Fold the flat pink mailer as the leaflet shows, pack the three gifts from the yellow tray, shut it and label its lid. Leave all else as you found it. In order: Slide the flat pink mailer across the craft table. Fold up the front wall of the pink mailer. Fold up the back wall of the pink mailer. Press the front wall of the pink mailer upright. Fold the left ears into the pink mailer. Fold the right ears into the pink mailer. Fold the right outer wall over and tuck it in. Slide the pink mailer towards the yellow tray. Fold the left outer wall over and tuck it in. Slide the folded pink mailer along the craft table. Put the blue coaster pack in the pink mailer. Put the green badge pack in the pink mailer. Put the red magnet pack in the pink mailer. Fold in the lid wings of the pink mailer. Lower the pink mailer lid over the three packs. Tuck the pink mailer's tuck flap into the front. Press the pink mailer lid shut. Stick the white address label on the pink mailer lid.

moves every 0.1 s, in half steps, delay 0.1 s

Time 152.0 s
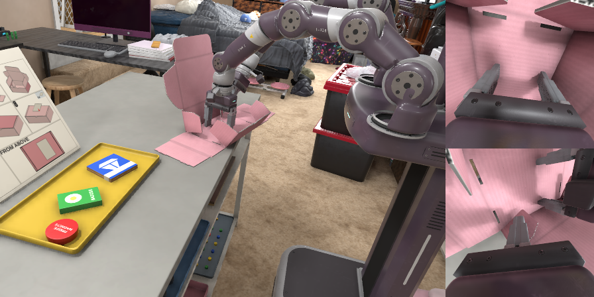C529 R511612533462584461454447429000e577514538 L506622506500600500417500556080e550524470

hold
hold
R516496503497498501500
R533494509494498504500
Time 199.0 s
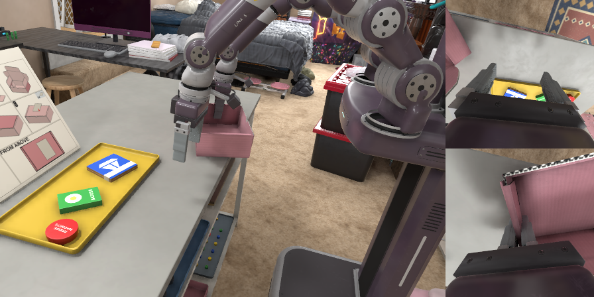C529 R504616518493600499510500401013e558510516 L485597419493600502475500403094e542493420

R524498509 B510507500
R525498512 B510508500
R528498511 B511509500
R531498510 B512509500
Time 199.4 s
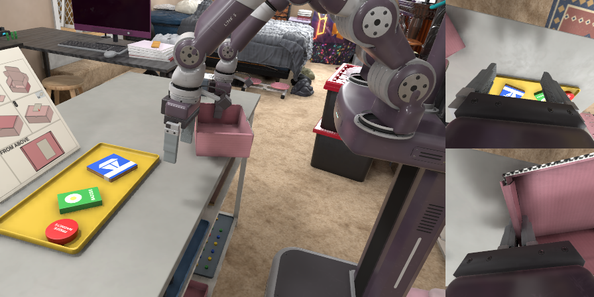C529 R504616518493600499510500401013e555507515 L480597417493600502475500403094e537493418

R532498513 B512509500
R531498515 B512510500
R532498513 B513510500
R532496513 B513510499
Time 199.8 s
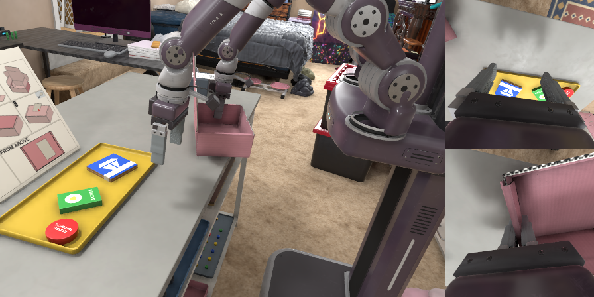C529 R504616519492600499510500401013e552504515 L474597415493600502475500403094e530493415

R533498514 B513510499
R533498514 B513510500
R532498513 B513510500
R532498513 B513510500
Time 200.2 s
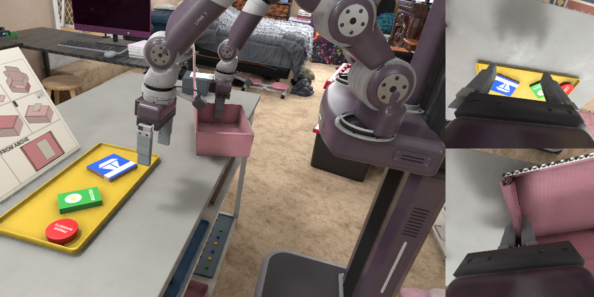C529 R504616519492600499510500400013e548501514 L467597412493600502475500403094e523493413

R530498512 B512510500
R532498513 B512510500
R530496512 B512509500
R528498511 B511508500
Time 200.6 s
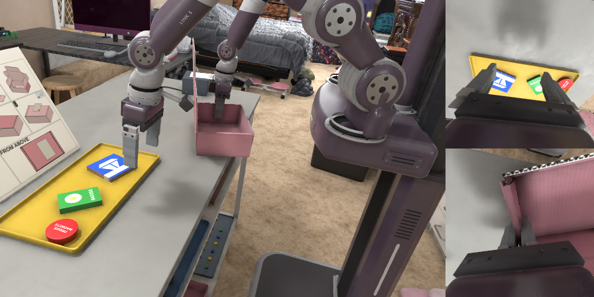C529 R504615519492600499510500401013e544498513 L460597410493600502475500403094e517493410

R526500510 B510508500
R524498509 B510507500
R523498508 B509507500
R518498509 B508506500
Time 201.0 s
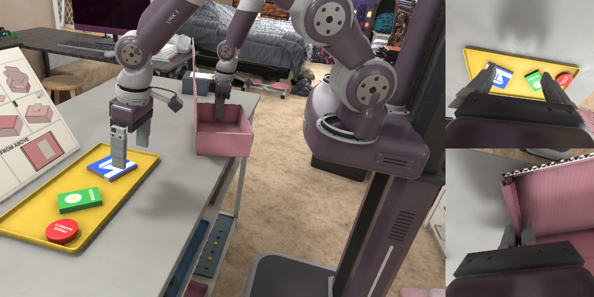C529 R504615519492600499510500400013e540496513 L455597408493600502475500403094e511493408

R519498507 B507505500
R517498506 B506505500
R513498506 B505504500
R512498503 B504503500
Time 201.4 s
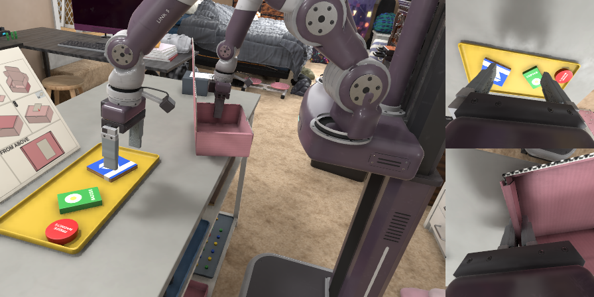C529 R504616519493600499510500401013e538495513 L452597406493600502475500403094e508493407

R510498502 B503502500
hold
R504498502 B500501500
hold
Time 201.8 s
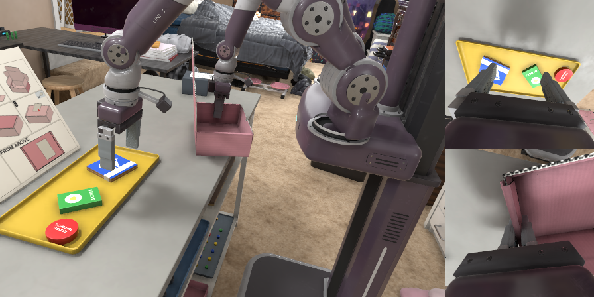C529 R504616519493600499510500400013e537495513 L450597406493600502475500403094e506493406

hold
hold
hold
R495498502500504500500 L493506523499508497500
R488498501500508500500 L483516545497514496500
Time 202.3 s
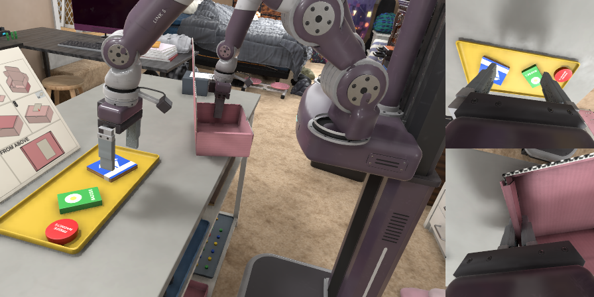C529 R504616519493600499510500400013e537495512 L450597406493600502475500403094e506493406

R482498500500512500500 L480520552497516496500
R480500500500514500500 L482520551500516496500
R479498497500514500500 L482518551500516496500
R478498494501514503500 L479520550499516497500
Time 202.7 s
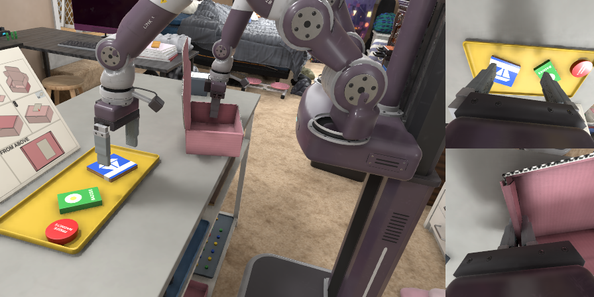C529 R500616519493600500501500400013e536496512 L446602416497600501464500407094e501499412

R474496494501516503500 L482522538499514497500
R473496496500516500500 L486522524500510500500
R472496498500516500500 L490522517500508500500
R473496496499516502500 L492522516500506500500
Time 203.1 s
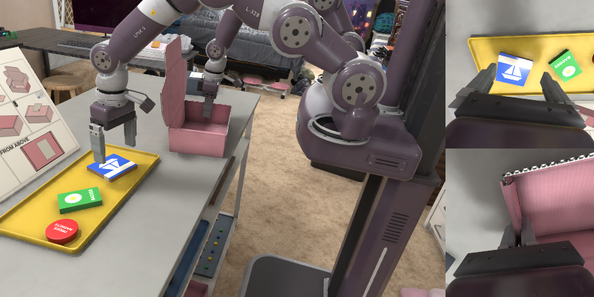C529 R494615518493600501489500401013e533498510 L442607425499600500454500411094e497507417

R476496495499514502500 L491524518500506500500
R478498494500512500500 L491524518500508500500
R483498494500510500500 L493522519500508500500
R486498496499508502500 L494520517500506500500
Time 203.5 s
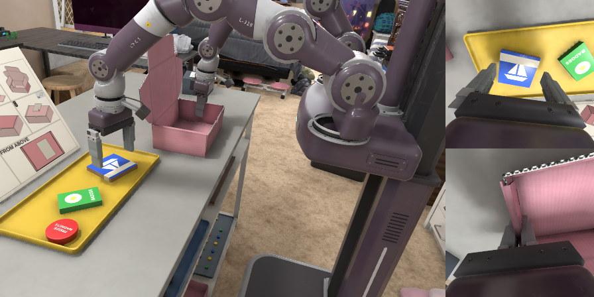C529 R488615517493600502478501402013e531500509 L439612429500600500449500414094e495513420

R492500498499506502500 L498512510
hold
hold
hold
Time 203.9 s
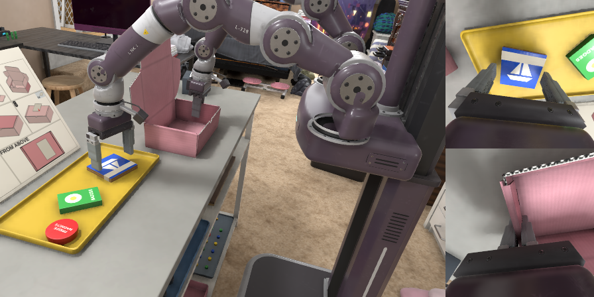C529 R486615517493600502473500404013e530501509 L438616431500600500447500415094e493517421

hold
hold
R504496502
hold
hold
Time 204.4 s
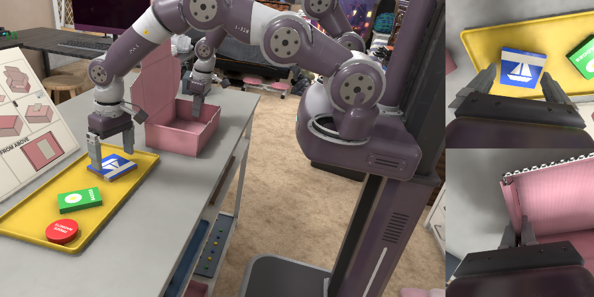C529 R486615517493600502474500404013e530501509 L438615431500600500447500415094e493517421

hold
R501500498 L498504499
R501502498500500500519 L496512498
R501502498 L496516498
R503496499500500500521 L496514498
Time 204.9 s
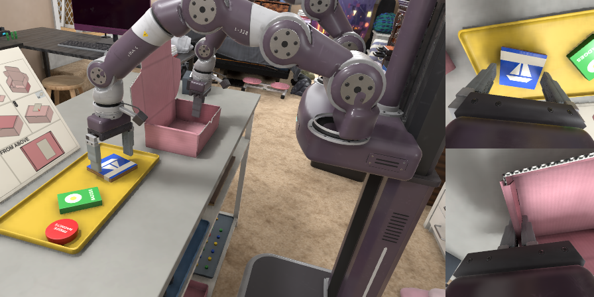C529 R486616517493600503474501404013e530501509 L438617431500600500447500415094e493518421

R503478499
R503458499499500502504 L501500498
R505432498499498502500
R507416503498496504491
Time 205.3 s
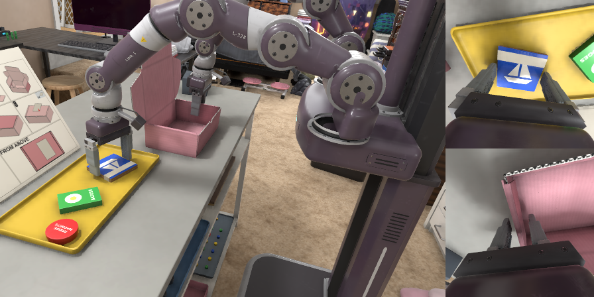C529 R486611517493600502474500404038e532498508 L437619430500600500447500415094e492520421

R510430531496488505500 L502496501
R512456563494482508484
R511470578491478509500
R512472581491478509495
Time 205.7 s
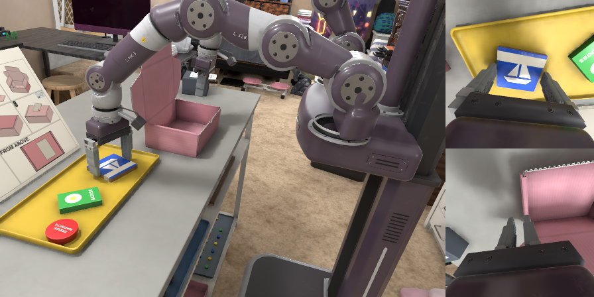C529 R488597523488599499482496402020e541489512 L437619430500600500447500415094e492520421

R510474578491478509500
R508478577492478507495
R507482579493478506500
R506486571493480506500
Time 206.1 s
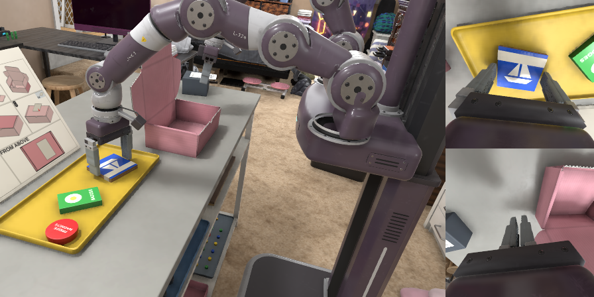C529 R490592541482598489499488401010e546488524 L437619431500600500447500415094e492520421

R505492545496488505500
R502496514499496502500
R501498498
hold
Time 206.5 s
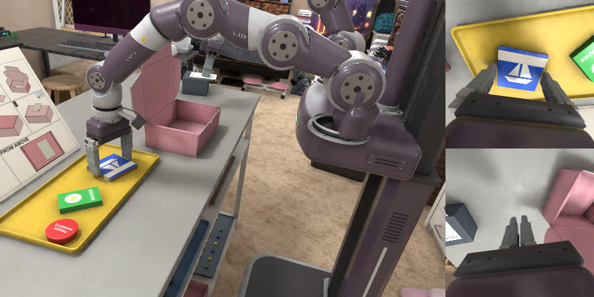C529 R490590551481597483510484402010e547491531 L437619431500600500447500415094e492520421

hold
hold
L501508498
L501518498
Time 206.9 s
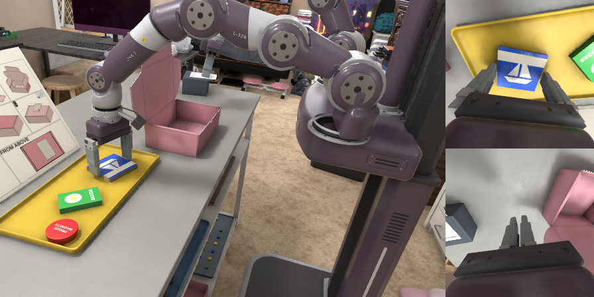C529 R490590551481597483509485402010e546491530 L437619431500600500447500415094e492520421

L501514498
hold
hold
L503498499500502500494
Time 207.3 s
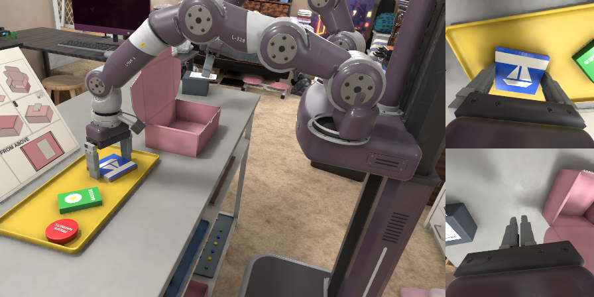C529 R490590551481597483509485402010e546491530 L437622430500600500447500415094e491523421

hold
L500498500500500500494
hold
L503498499
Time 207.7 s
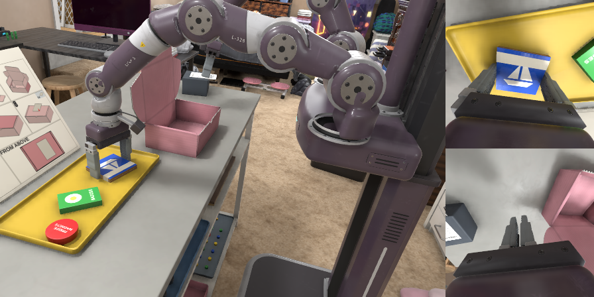C529 R490590551481597483509485402010e546491530 L437622430500600500447500415090e491523421

hold
hold
hold
L503478499
L506456496
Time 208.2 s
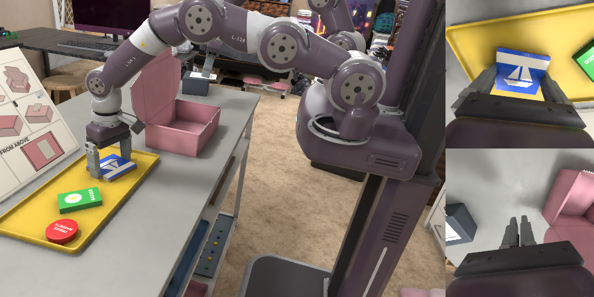C529 R490590551481597483509485402010e546491530 L437622430500600500447500415090e491523421

L521450497501496503500
L536454499503492504500
L539454503503492504500
L539454507501492503500
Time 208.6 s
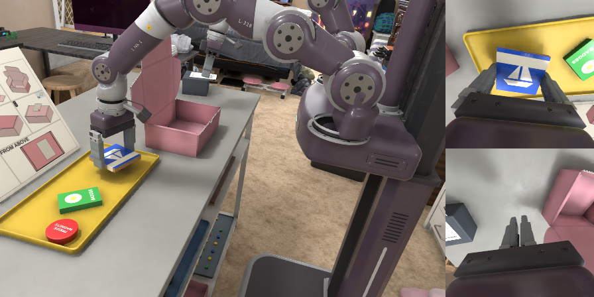C529 R490590551481597483509485402010e546491530 L441613430498600501449500414090e495512420

L553454519502490501500
L566452529502488501500
L573452533502488501500
L574456535500488500500
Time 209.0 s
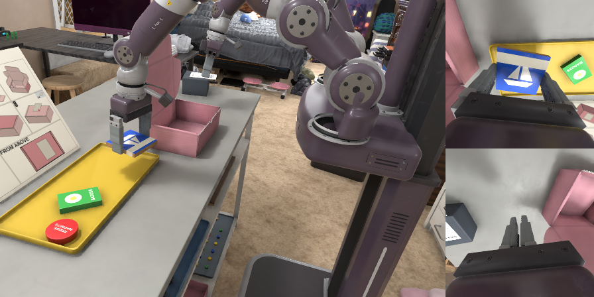C529 R490590551481597483509485402010e546491530 L452603434495600502456499410090e504498422

L567472554501486498500
L558488574501488498500
L554494581501490498500
L553494580501490498500
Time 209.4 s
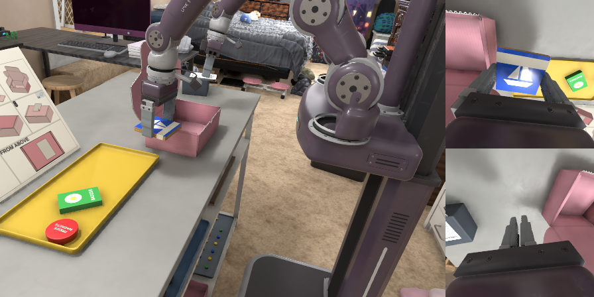C529 R490590551481597483509485402010e546491530 L466597446494600501465499406090e514489428

L543496578501492498500
L528498575501494498500
L519500576501496498500
L519500577501496498500
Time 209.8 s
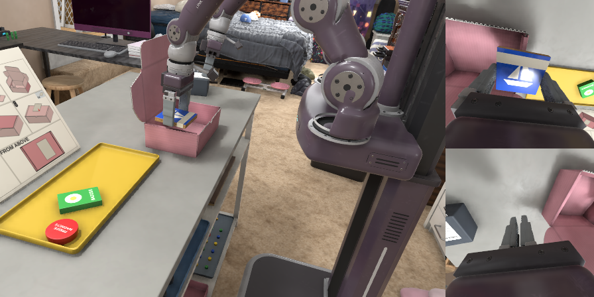C529 R490590551481597483509485402010e546491530 L475596463495600500471499404090e519488437

L519500577501496498500
L516502578503496499500
L513508579502498496500
L511514578
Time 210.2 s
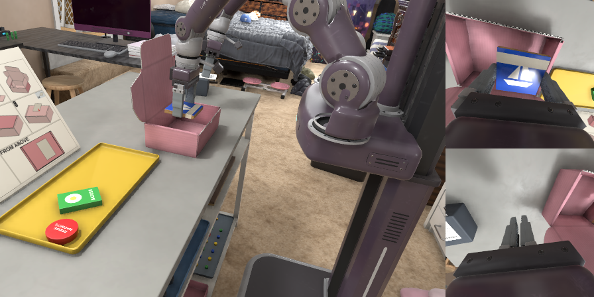C529 R490590551481597483509485402010e546491530 L478596480496600500474499403090e520493447

L507516579502500496500
L505516573502500496500
L505534545501500498500
L505552518
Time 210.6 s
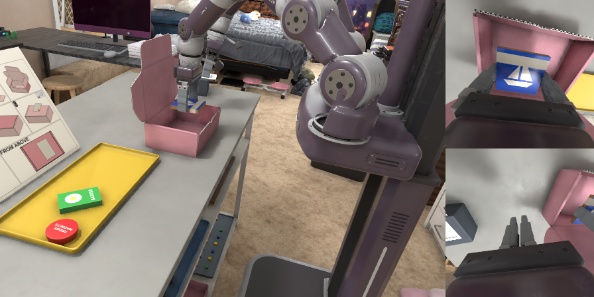C529 R490590551481597483509485402010e546491530 L480600498500600499475499403090e520503457

L504558506
L503558504
L501560503
L501558503
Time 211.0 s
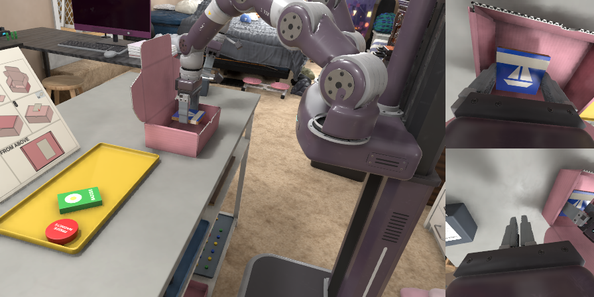C529 R490590551481597483509485402010e546491530 L480612501500600500475500403090e518512461

L500542500
L502520496
L502506496
hold
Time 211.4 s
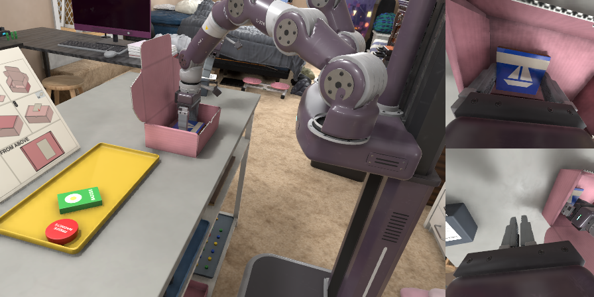C529 R490590551481597483509485402010e546491530 L480622501500600500475500403090e516518463

L501498498
hold
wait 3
L500496496
hold
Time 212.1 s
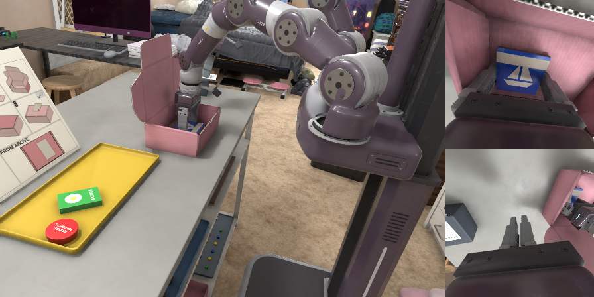C529 R490590551481597483509485402010e546491530 L480622501500600500475500403090e516519463

hold
hold
L502498496500500500514
hold
hold
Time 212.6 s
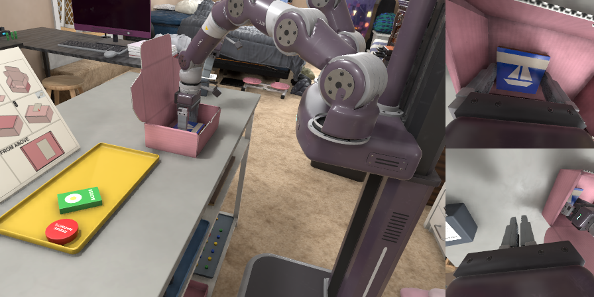C529 R490590551481597483509485402010e546491530 L480622501500600500475500403094e516518463

L502494496
L500478496
L498460495
L500440491501498503500
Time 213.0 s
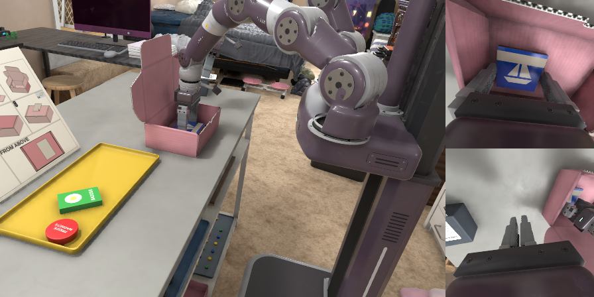C529 R490590551481597483509485402010e546491530 L480619500500600500475500403094e516517462

L502424490501496503496
L503418488501496503500
L501424483500496504500
L497452454499490502500
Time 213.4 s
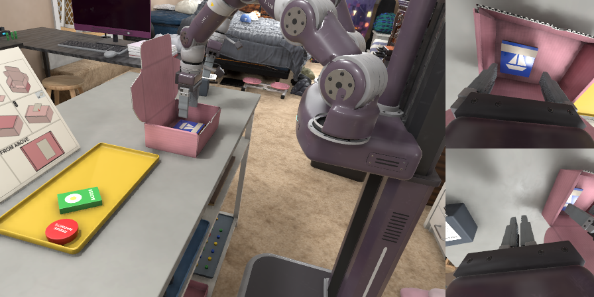C529 R490590551481597483509485402010e546491530 L480603498497600501477500403090e519505458

L494482424500486500497
L490498409500486500507
L489500406499486502500
L488500404499484502500
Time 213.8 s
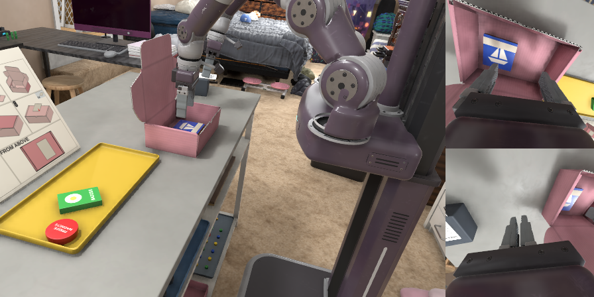C529 R490590551481597483509485402010e546491530 L478599482496600501487501401087e520496450

L488498404497484501497
L485498406497486501507
L481500409499486502500
L470500408500482500500
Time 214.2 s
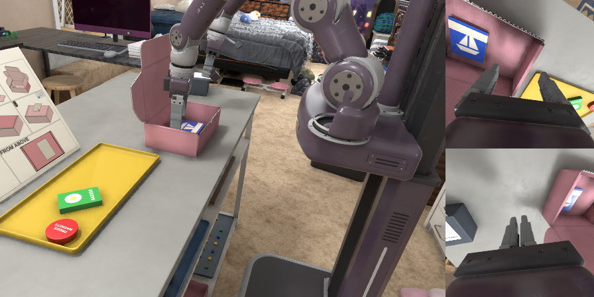C529 R490590551481597483509485402010e546491530 L475599462495600500498500400084e518491439

L461498409498480499497
L458498411497480501500
L458500416497480501500
L459500419500480500500
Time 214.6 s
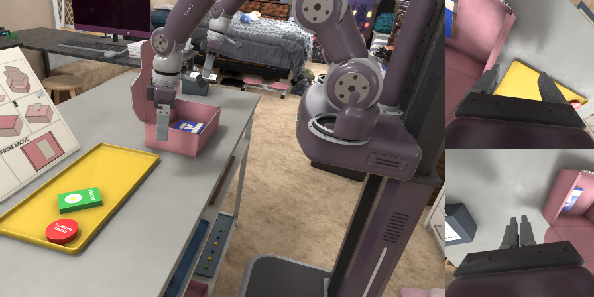C529 R490590551481597483509485402010e546491530 L466599443495600500513500401081e514490429

L459502419499482502500
L455506421497484501500
L451508426498484499503
L447512430500486500500
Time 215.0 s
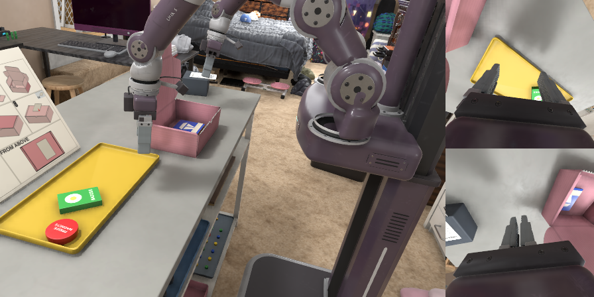C529 R490590551481597483509485402010e546491530 L457600426496600499526500403082e508493419

L446516432500486500494
L447518430500486500500
L447518426499486502500
L444518427499486502500
